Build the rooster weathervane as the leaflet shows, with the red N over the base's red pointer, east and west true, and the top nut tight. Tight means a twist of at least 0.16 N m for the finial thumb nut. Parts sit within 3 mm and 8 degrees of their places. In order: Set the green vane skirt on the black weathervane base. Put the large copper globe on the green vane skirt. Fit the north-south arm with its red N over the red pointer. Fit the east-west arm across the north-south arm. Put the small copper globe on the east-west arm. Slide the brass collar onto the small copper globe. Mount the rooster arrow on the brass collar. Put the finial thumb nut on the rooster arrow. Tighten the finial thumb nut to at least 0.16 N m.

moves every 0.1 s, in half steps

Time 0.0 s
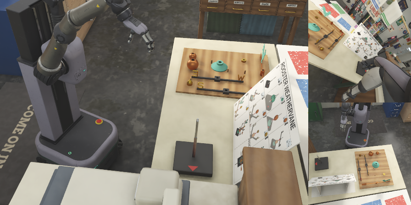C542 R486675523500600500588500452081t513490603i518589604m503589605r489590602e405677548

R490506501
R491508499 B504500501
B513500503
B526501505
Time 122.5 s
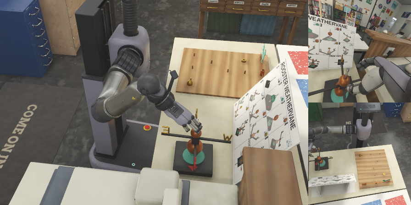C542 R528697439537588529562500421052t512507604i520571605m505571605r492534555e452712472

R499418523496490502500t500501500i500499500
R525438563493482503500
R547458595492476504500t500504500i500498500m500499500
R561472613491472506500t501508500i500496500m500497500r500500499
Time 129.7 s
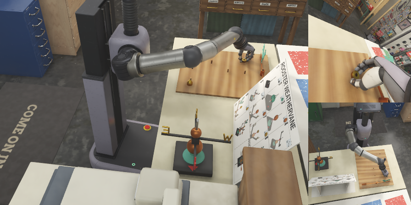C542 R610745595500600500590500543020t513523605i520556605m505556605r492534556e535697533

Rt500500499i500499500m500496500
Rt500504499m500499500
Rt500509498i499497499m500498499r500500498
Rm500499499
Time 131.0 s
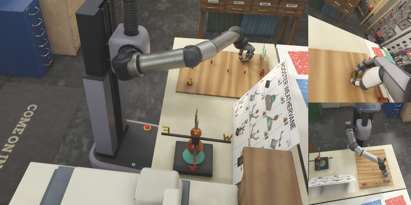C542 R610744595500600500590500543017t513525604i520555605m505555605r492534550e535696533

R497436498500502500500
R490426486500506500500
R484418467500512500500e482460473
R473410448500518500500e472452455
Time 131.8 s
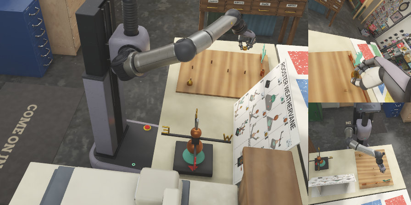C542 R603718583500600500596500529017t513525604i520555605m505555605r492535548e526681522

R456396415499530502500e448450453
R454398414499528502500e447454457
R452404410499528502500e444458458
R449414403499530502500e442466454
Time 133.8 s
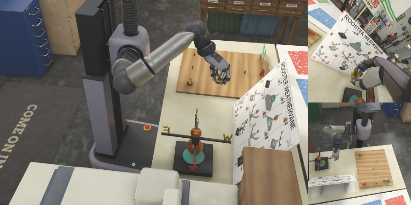C542 R554689484500600500583500445017t513525604i520554605m505555605r492536548e472685477

R437500378499528502500
R437502375499528502500
R437500375499530502500
R440502382499528502500
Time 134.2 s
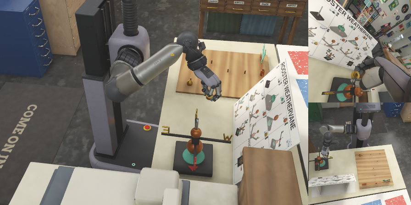C542 R544690463500600501573500432017t513525604i520554605m505555605r492536548e466691475

R444500390497526501500e484528492
R453500408497522501500
R465500430498518499500
R477500456500512500500
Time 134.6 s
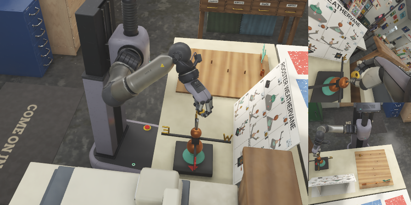C542 R535690446500600500564500423017t513525604i520554605m505555605r492536548e463694474

hold
R496498492
hold
hold
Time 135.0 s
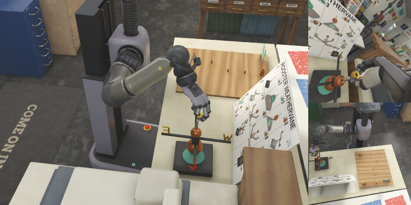C542 R534690443500600500561500421017t513525604i520554605m505555605r492536548e463695474

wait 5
R502498504
hold
hold
hold
R498506506498500499500
R496512509
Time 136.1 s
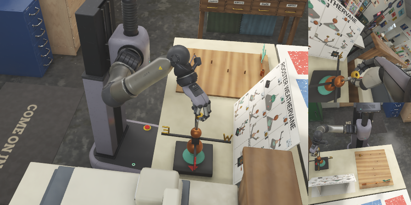C542 R534690443500600500561500421017t513525604i520554605m505555605r492536548e463695474

R496518509
R497522508498500499500
R499526504
R501532503
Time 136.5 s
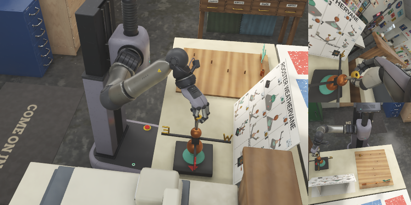C542 R533694444501600499561499421017t513525604i520554605m505555605r492536548e461698473

R501544503
R501554503
R501556503
R501546503
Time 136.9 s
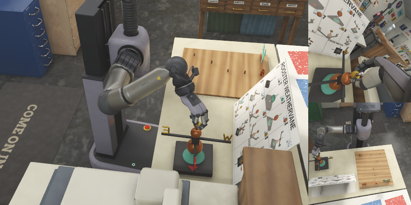C542 R533702444501600499561499421017t513525604i520554605m505555605r492536548e458703472

R501528503
hold
hold
hold
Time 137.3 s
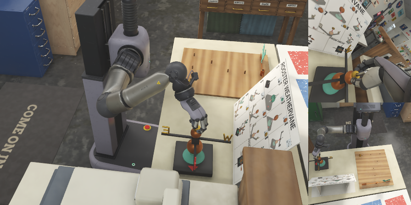C542 R533706444501600499561499421017t513525604i520554605m505555605r492536548e457706472

Rt501505499i499497499m500497499
Rt500502500i500499500m500499500
Rt500499500i500501500m500501500
Rt500498500i500502500m500502500
Rt500497500i500504500m500503500
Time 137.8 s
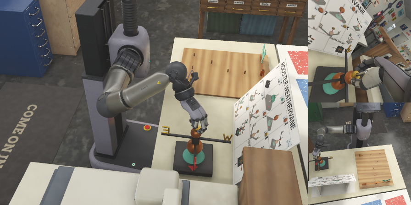C542 R533706444501600499561499421020t513524605i520556605m505556605r492536548e457706472

Rt500496500i500505500m500504500
R500498500t500491500i500508500m500508500r500499503
Rm500506500r500499504
Rr500499505
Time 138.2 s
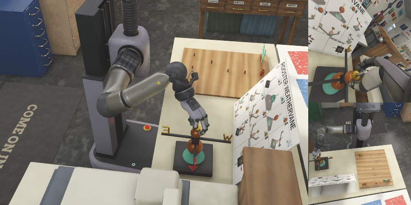C542 R533706444501600499561499421036t513515605i520564605m505564605r492535551e457706472

Rr500499504
Rr500499503
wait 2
Rr500500501
R499496502
R494482498
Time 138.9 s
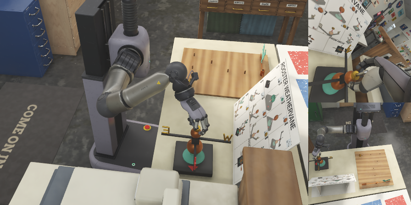C542 R533706444501600499561499421038t512514605i520564605m505564605r492534555e457706472

R486464493
R481442489500498500500
R483428496
R510434528500492500500
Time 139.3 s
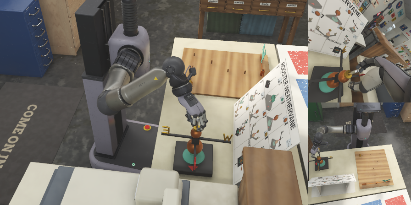C542 R531698442501600499562499421038t512514605i520564605m505564605r492534556e459702472

R541452564499488502500t500502500
R567474594499484502500t500501500
R582490608499482502500t500502500
R585498613500480500500t500500499i500499500m500499500
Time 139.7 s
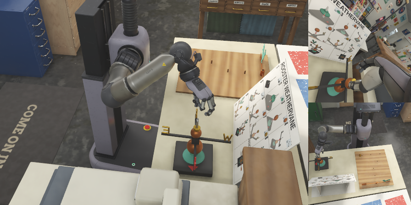C542 R539692455500600499568499427037t513515605i520564605m505564605r492534556e463694474

R586500616502480501500t500501500i499500500m500500501e549458514
R588500617503480499500i500499500m500499500e554458517
R588500617503482499500e560456521
R589500615501482498500i500499500e564454526
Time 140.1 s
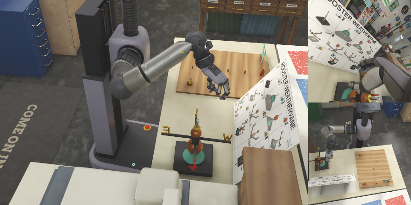C542 R554692474500600499576500435035t513516605i520564605m505564605r492534556e472687477

R586502616500482500500t500501500e566456530
R586506616500480500500t500499500e570460535
R586510616500480500500t500499500e572464539
R587516614501480498500t500499500e575468543
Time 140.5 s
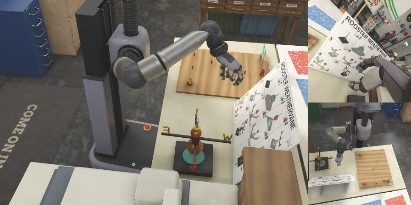C542 R567693490500600499582500442035t513516605i520563605m505563605r492534556e484679482

R587520614501482498500t500501500e577474547
R585528613501482498500t500501500m500499500e579480548
R584532612500482500500e581488552
R582538611500482500500
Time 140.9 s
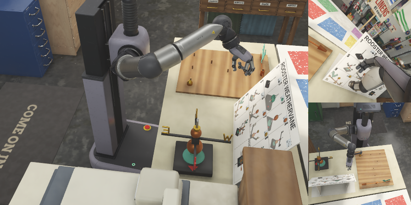C542 R581697509500600500587500451035t513516605i520563605m505563605r492534556e497675491

R582544611500482500500
R580546610501482498500
R582550608501482498500e578512567
R580550607501482498500e577520571
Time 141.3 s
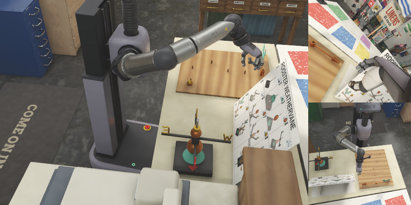C542 R595704527499600500592500461034t513516605i520563605m505562605r492534556e510675501

R582552608501482498500e577528579
R579550609501482498500e574530586
R579550609499482497500e572536594
R580550607499482497500e568544604
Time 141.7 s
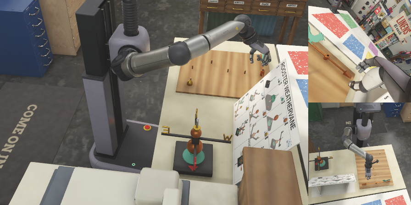C542 R611714547499600500596501471034t513516605i520563605m505562605r492534556e523680516

R578552606498482499500e562552616
R571554596498484499500e553558615
R559558581501486498500
R541556554
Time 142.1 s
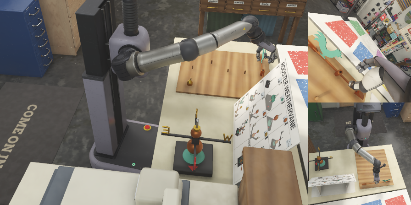C542 R623723563499600500598501481034t513516605i520563605m505562605r492534556e533689534

R521548529
R508532513498498499500
hold
hold
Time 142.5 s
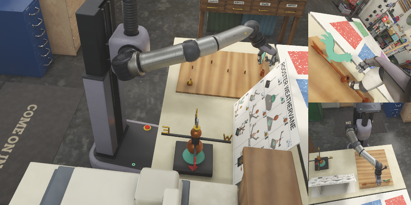C542 R626730567500600500599500483034t513516605i520563605m505562605r492534556e535694539

hold
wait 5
R497498498
hold
hold
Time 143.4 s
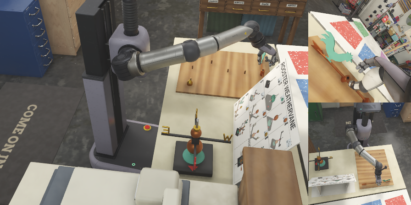C542 R626730567500600500599500483034t513516605i520563605m505562605r492534556e534694539

hold
hold
R497510501
R497524501501502498500
R497540501
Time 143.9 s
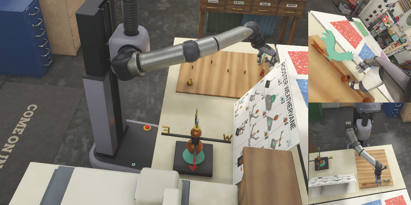C542 R626732567500600500599500483034t513516605i520563605m505562605r492534556e534694538

R497548501
R497546501
R497538501
R499522502
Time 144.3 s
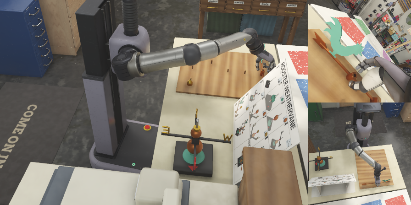C542 R626739567500600500598500482034t513516605i520563605m505562605r492534556e535696536

hold
hold
Rt500504500i500496500m500496500
Rt500505500i500495500
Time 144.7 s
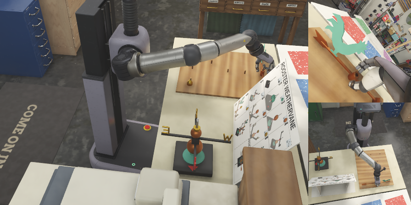C542 R626741567500600500598500482033t513517605i520562605m505562605r492534556e535697536

Rt500505500m500495500
Rt500505500i500496500m500495500
Rt500504500i500496500m500495500
Rt500504500i500496500m500495500
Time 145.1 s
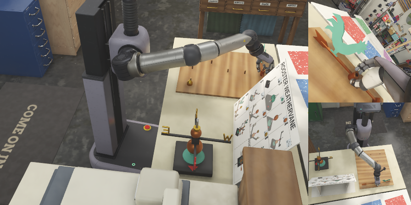C542 R626741567500600500598500482021t513523605i520557605m505555605r492534556e535697536

Rt500504500i500495500m500495500
Rt500505500i500495500m500495500
Rt499500500i500495500m500495500
Rt500499500i500495500m501500500
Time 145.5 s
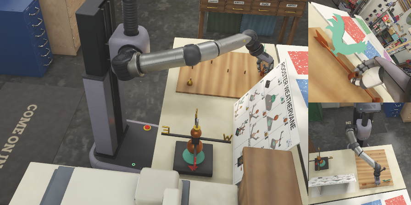C542 R626741567500600500598500482014t513525605i520552605m505551606r492534556e535696536

Rt500505498i500499499m500498499
Rt501513497i499498499m500497498r500500498
Rt501516495i499497498m499494497
Rt501512497m500495498r500500497
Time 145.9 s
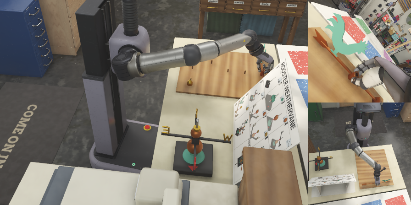C542 R626741567500600500598500482012t513527604i520552605m505551605r492534554e535697536

Ri499495498
Rm500495498r500500498
Rr500500498
hold
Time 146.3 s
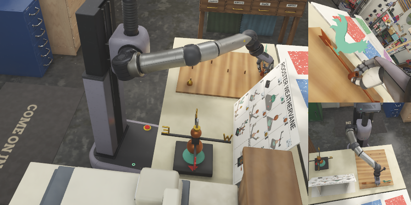C542 R626741567500600500598500482012t513527604i520552605m506550605r492534552e535697536

Rt501510497r500500498
hold
Rr500500498
R497488501
R497472501
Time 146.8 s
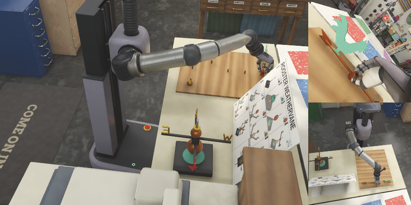C542 R626740567500600500598500482012t513527604i520552605m505550605r492534549e535696536

R497446501r500501498
R499422502
R499402502t501511497i499494499
R499396502t501513496i499493498m499494497r499501499
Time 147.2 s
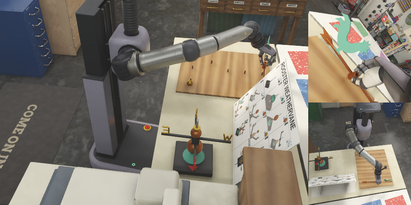C542 R626728567500600500598500482011t513527604i520552605m505550605r492535547e534693538

R496392499t501514496
R492392497r500501500
R482396490
R471398483500498500500
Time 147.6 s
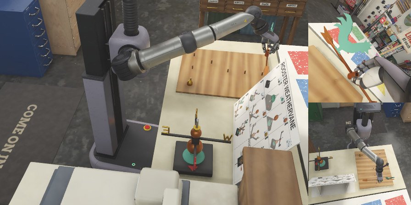C542 R624711566500600500598500482011t513528604i520552605m504550605r492536547e532689547

R457406471e480450451
R441412455500498500500e470440405
R426420445
R411424435500498500500
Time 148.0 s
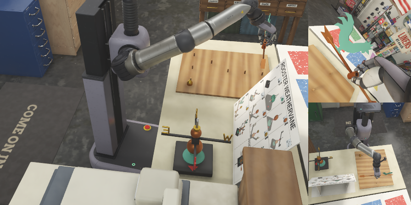C542 R615697559500600500599500483011t513528604i520552605m504550605r492536547e528679535

R400430430500496500500
R397434423
R398442419i499491497
R401448411502496501500e424484398
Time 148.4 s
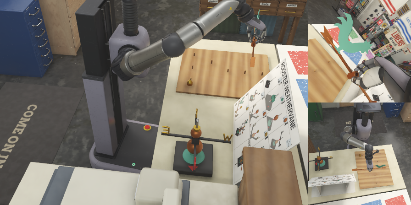C542 R601687547501600500599499485010t513528604i520552605m504549605r492536547e516671515

R402458405e424498401
R408468397501496503500e424510405
R412480390499496502500e423516410
R417490386e423524417
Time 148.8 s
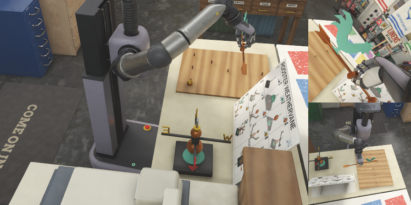C542 R583681528501600500599499487009t512528604i521552605m504548604r492536547e503671499

R422498383499496502500m501496499e423532421
R425502382e424538430
R426504380499496502500e427542436
R428504381e429544445
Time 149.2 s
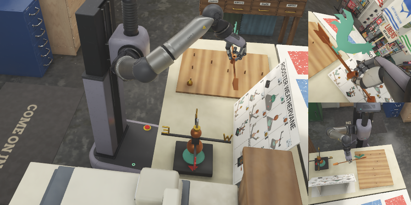C542 R571682508500600500599500489009t512528604i521552605m505549605r492536547e491677486

R426504380500496500500e431544451
R428504381e434544458
R426504380t503512496i497491497e437544465
R428504381499498502500e444542472
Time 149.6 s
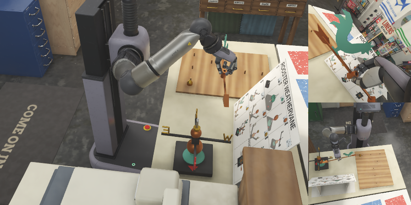C542 R559683487501600501600499491009t512528604i521552605m506548605r492536547e479685478

R426504380499496502500
R428504381
R428504381500496500500
R428504381
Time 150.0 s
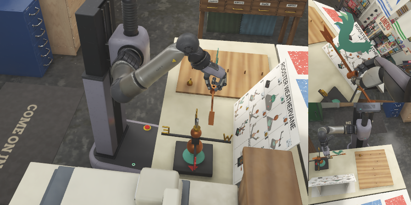C542 R547684467501600501600500493009t514528604i520552605m505548605r492536547e471691475

R428504384
R433504392499498502500m500498499
R441504405
R455502427499498502500
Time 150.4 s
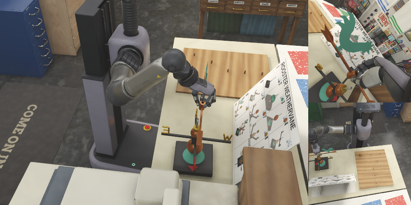C542 R536685449500600501600500494009t514528604i520552605m505548605r492536547e467693474

R469500450
R482498473
hold
hold
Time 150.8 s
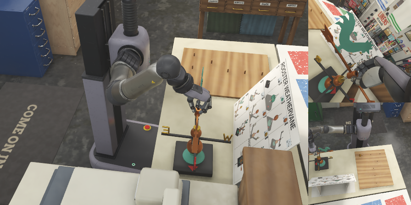C542 R533686443500600501600500495009t514528604i520553605m505548605r492536547e467693474

hold
hold
hold
hold
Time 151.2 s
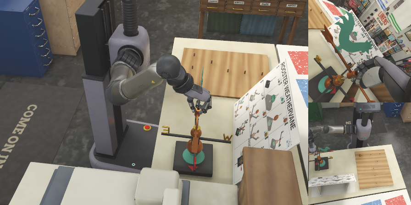C542 R533686443500600501600500495009t514528604i520553605m505548605r492536547e467693474

hold
hold
R502498504
Rt500512495i498490496
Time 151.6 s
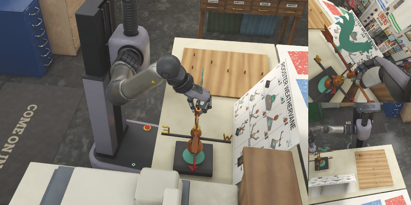C542 R533686444500600501600500495009t514528604i520553605m505548605r492536547e467693474

hold
hold
hold
hold
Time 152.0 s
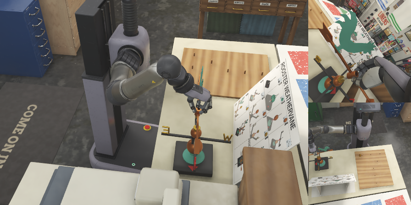C542 R533686444500600501600500495009t512528604i520552605m505548605r492536547e467693474

R501498503497498498500
R501498503494498498500
R499500504492500497500
R499500504492500497500
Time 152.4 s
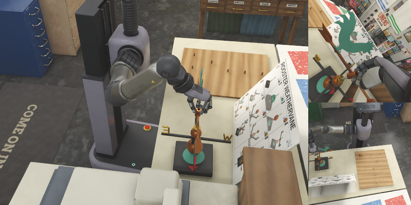C542 R533686444501600498600499495009t512528604i519552605m505548605r492536547e466693474

R498500503492500497500
R499500502492500497500
R499500502492500497500
R501500503492500497500
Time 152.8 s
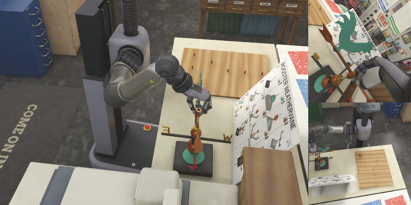C542 R533687443503600493600497495009t512528604i519552605m505548605r492536547e465695473

R501500503492500497500
R501500503492500497500
R499502502492500497500
R499502502492500497500
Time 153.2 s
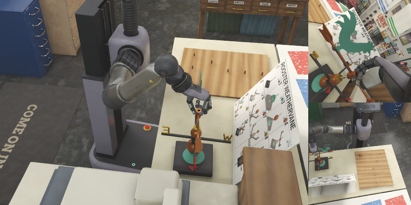C542 R533687443504599489600495495009t512528604i519552605m505548605r492536547e463697473

R499504502
R501506503
R501506503
R501508503t502512497i499490497
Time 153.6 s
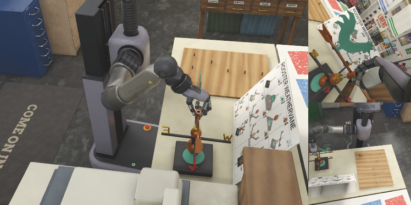C542 R533689443505599487600495495009t512528604i520552605m505548605r492536547e462698473

R501508503
R501510503
R499510502
R499512502
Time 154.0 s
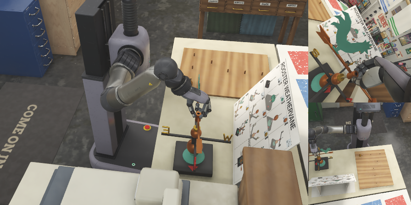C542 R533690443505599487600495496009t513528604i520552605m505548605r492536547e462699473

R498512503
R499512504
R499512504
R501512503
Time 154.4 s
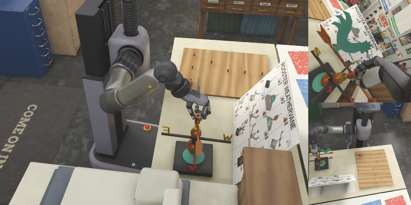C542 R533693443505599487600495495009t513528604i521552605m505548605r492536547e460701472

R501512503
R501512503
R501512503
R501512503
